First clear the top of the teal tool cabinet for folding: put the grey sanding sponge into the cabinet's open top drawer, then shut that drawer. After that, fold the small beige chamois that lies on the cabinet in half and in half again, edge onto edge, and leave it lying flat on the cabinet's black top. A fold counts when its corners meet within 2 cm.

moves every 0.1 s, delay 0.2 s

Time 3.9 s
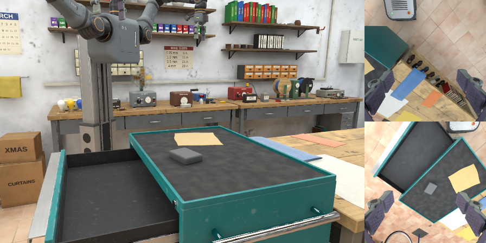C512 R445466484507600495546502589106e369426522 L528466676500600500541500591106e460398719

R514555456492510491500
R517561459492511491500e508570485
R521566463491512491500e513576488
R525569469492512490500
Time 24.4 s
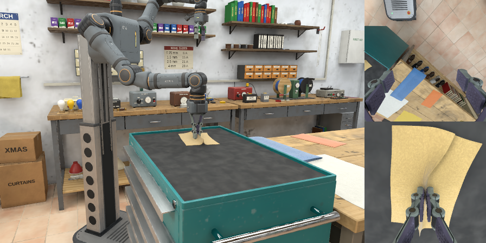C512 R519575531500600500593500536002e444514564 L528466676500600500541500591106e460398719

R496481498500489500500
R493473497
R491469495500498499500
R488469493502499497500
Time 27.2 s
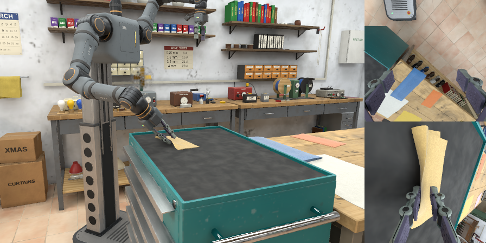C512 R490573512556573538560432541017e393518538 L528466676500600500541500591106e460397719

R495494498498500503500
R490488496495500507504
R484481494492500512500
R481478497489501515515
R481480513486504516500
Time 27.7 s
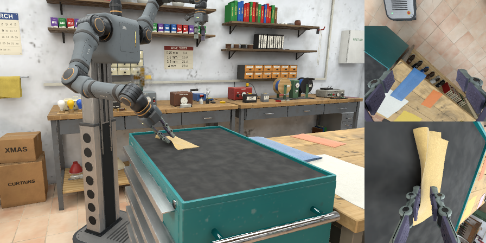C512 R489571511553577536563436543019e392518537 L528466676500600500541500591106e460397719

R483485531483506516517
R486489546482508514500
R488491551482509512512
R490492546485508510500
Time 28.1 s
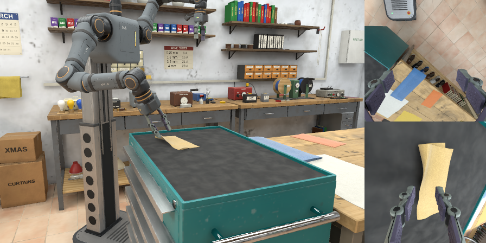C512 R483565515539590520575456549043e387517536 L528466676500600500541500591106e460397719

R492494537488507508500
R495496523
hold
hold
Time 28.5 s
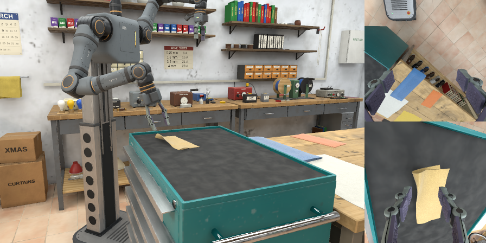C512 R480563530530595501583473548049e386525550 L528466676500600500541500591106e460397719

hold
R499499500500500500500
hold
R499499501
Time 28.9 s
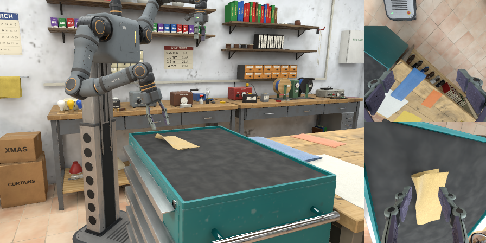C512 R480563531529596499584475548049e387528554 L528466676500600500541500591106e460397719

hold
R499501500499500502500
R499504500497500505500
R499507500495501509500
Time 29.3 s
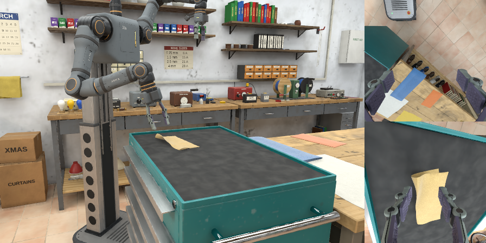C512 R480563531529596499584475548049e387528554 L528466676500600500541500591106e460397719

R500511501493501513500
R500514502492501515500
R500517502492501514500
R499519502494500510500
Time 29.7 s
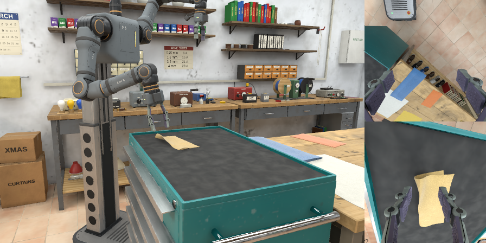C512 R480566531519598493587486548049e393531560 L528466676500600500541500591106e460397719

R498521501496500506500
R498518500
hold
R497504499500500500480
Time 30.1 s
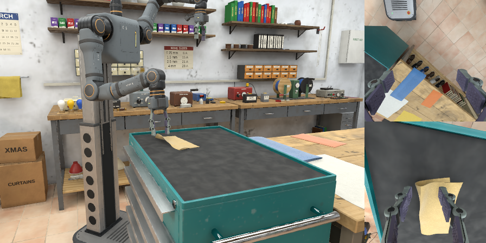C512 R480572532508599487587500549049e402533569 L529466676500600500541500591106e460397719

R497500499
R496500498500500500462
R495500497
R495500497
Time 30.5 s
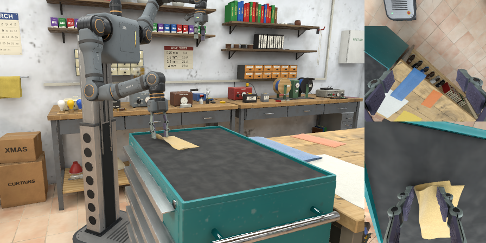C512 R479574532507599487587500549037e402533570 L528466676500600500541500591106e460397719

hold
hold
hold
R499499501500500500494
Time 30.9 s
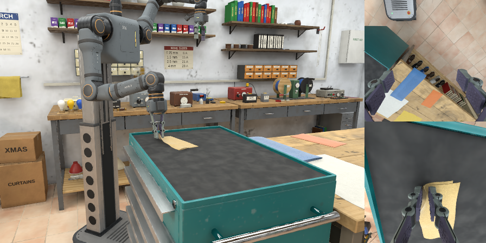C512 R478574531507599487587500549011e400533569 L528466676500600500541500591106e460397719

R499499501500500500494
R499499500500500500494
hold
hold
hold
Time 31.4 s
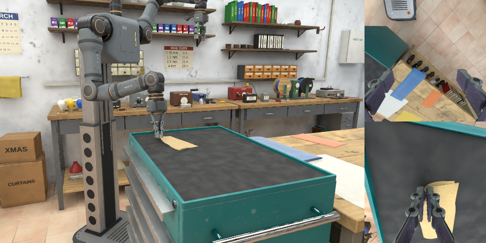C512 R478574531507599487587500549003e400533569 L528466676500600500541500591106e460397719

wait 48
R499500500
hold
hold
R498498499502502496500
R497496498505504493500
R496493497508507488500
R496490496510508485500
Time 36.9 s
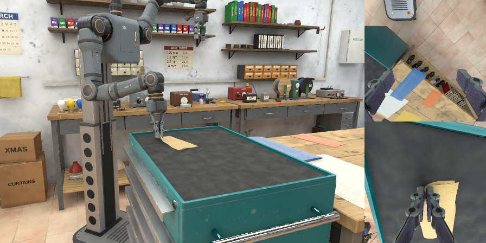C512 R478574531509599488588498548003e400533569 L529466676500600500541500591106e460397719

R495489496512510482500
R495489496513510481500
R495489496514510480500
R496489497514510480500
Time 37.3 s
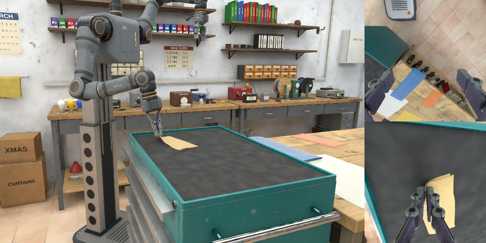C512 R477571529524597497590479538003e389530559 L528466676500600500541500591106e460397719

R497488497515510481500
R497489496515510481500
R497489495516510481500
R497490495516509481500
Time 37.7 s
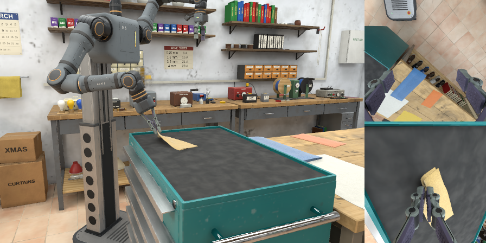C512 R476568528544589508586455523003e373519545 L528466676500600500541500591106e460397719

R498490495516509482500
R498491494516508482500
R499491493517508483500
R499492492518508483500
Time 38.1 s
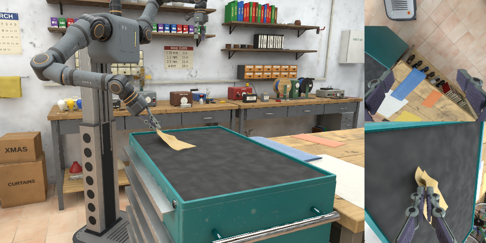C512 R476565527563576517577436504003e363505534 L528466676500600500541500591106e460397719

R500492492518508484500
R500492492518507484500
R501493492517506485500
R501493493516505486500
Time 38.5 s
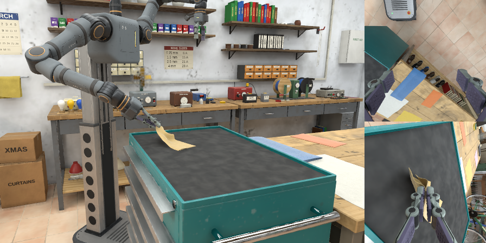C512 R476563524577559525563424484003e360498531 L528466676500600500541500591106e460397719

R503492492517505487500
R503492492519505487500
R505491490521506488500
R506491488522506490500
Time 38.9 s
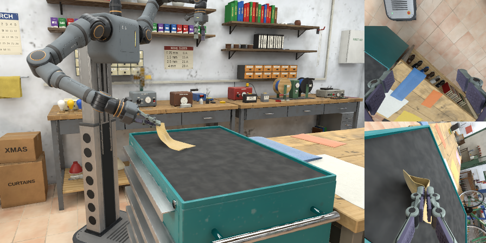C512 R476561521586541530549420465003e360502534 L528466676500600500541500591106e460397719

R508491485523506495500
R509491483523505500500
R511492481523505506500
R513494480522505509500
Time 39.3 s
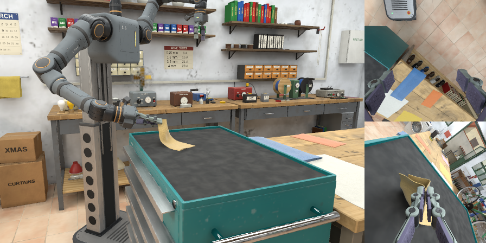C512 R479559517592524532539428443003e364508537 L528466676500600500541500591106e460397719

R514497480521506512500
R515500481521506512500
R515502482520506513500
R515504484520506513500
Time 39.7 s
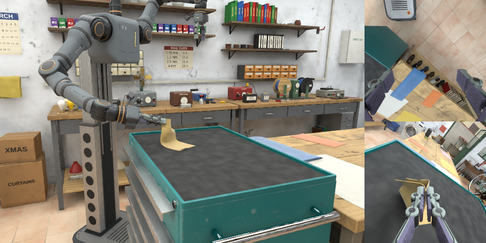C512 R483557510591525533541449424003e370511536 L528466676500600500541500591106e460397719

R514505486518505514500
R513507488516505514500
R512508488515506515500
R512511489515507516500
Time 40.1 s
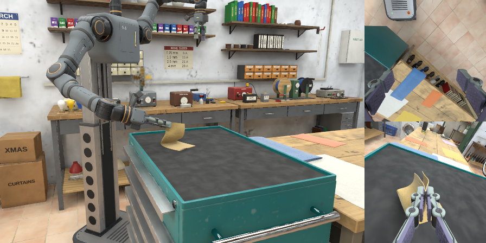C512 R488559505589531534542474413003e378514535 L528466676500600500541500591106e460397719

R512512490516508517500
R512514491516508517500
R511515492515509518500
R509515494514509517500
